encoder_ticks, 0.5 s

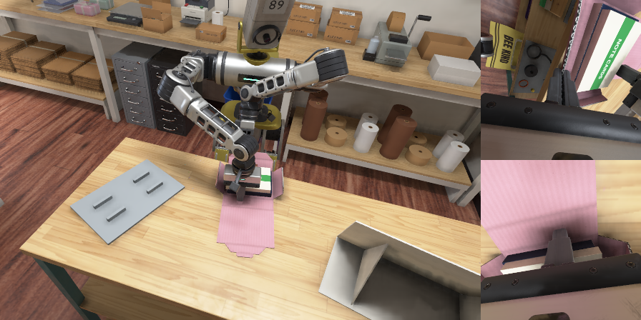R joints 104 5 -115 73 -70 72 60, 487 9 15, 1 0 -100, 5 -100 0, 0. L joints 125 3 -112 132 -98 69 41, 303 1 53, 45 1 -89, 89 4 45, 2. Torso joints 348. Base. Camera 1106 27 750, -73 -4 -68, -11 99 7
3227,2102,744,2884,1252,2864,2731,0,3465,2079,772,3548,929,2835,2517,2,348,0,0,2048

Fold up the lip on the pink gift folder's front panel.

3218,2100,740,2883,1253,2861,2730,0,3386,2161,782,3453,1110,2792,2281,0,346,0,0,2048
